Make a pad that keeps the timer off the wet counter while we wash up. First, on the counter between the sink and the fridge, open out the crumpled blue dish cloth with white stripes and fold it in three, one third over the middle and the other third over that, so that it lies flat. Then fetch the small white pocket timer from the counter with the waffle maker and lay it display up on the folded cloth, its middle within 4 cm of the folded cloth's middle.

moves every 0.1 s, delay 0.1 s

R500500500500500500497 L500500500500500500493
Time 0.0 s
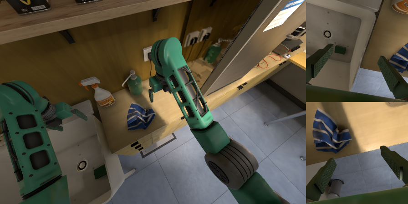C561 R505613323500600500588500548104e552586249 L396622288500600500588500548104e442580208

R500500498500499500500 L503502500500503500500
R500500496501498501493 L508505501500507500485
R500501492502496501500 L517510502500515500500
R500502488502494502493 L526515502500522500477
R500502485503492503500 L533519503500529500500
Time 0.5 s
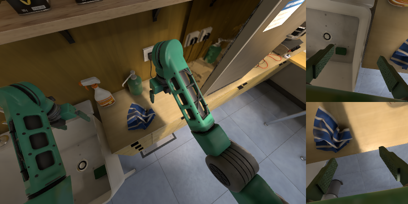C561 R505613321499600502586500551095e552587248 L400625288500600500593500536096e443582207

R500501483503492503496 L536521503500532500482
R500501482503491503500 L538522503500533500500
R500500481503491503497 L537522503500533500491
R501500481503491503500 L538522504500533500500
R501499481502491502496 L538521504500533500489
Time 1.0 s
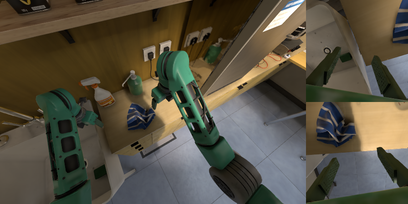C561 R505614313493600507577501563088e556593240 L418635290500600500598500482066e451587203

R501499481502491502500 L538522504500533500500
R500499482503491503497 L537522504500533500490
R500501481503491503500 L537522503500533500500
R500501481502491503497 L537521503500532499489
R500501482502491503500 L537521504500533499500
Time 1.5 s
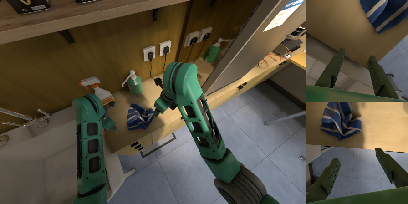C561 R505613304487599510567501575079e561599232 L436646292499600500573500432050e458591201

R500500483503491503500 L537522504500533500493
R500501482503492503500 L537522503500532500500
R501501482502492502500 L535521502500530500500
R500501485502493502500 L528517502500525500500
R500500490502495502497 L521512503501519500500
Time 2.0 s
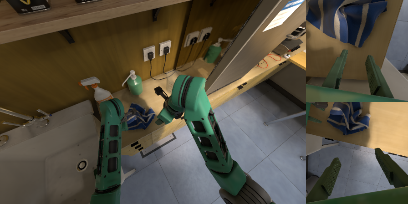C561 R505614295481597512555500583078e566603225 L454656294500600500528500404040e463594200

R500500494501497501497 L512506502501511499500
R500500498500499500497 L505503501
L501500500500501500500
R500500501500500500497
hold
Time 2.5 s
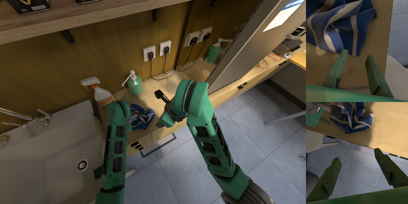C561 R505614293479597513552500585075e567605223 L458659294500600500514500401040e465595200

hold
hold
L500501500500500500491
L501502500
L502505499500500500483
L504509498
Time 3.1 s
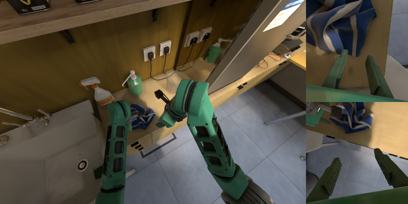C561 R505614293479597513552500585075e567605223 L459659294500600500515500401039e465595200

L505513497500500500481
L506515497
L506516497
L505516497
L504515498
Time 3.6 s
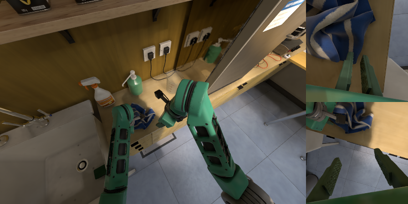C561 R505614293479597513552500585075e567605223 L461666293500600500515500401017e465598199

L502514499
L501512500
L500508500
L500506500500500500495
L500504501e500498502
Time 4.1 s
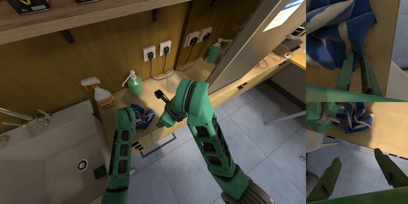C561 R505614293479597513552500585075e567605223 L462672292500600500515500401017e466600198

Re499503502 L500502503500500500483e500496504
L499502504
L499502504
L499501504
L500501503
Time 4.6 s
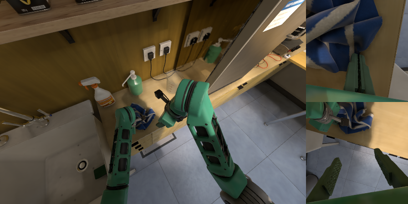C561 R505614293479597513552500585075e567606224 L462673294500600500515500401002e466599200

L500501502
hold
hold
R500499499501500501500 L498492500501497500500
R500497499502500503500 L496482500502493501500
R500495498503500506500 L494465500505488502500
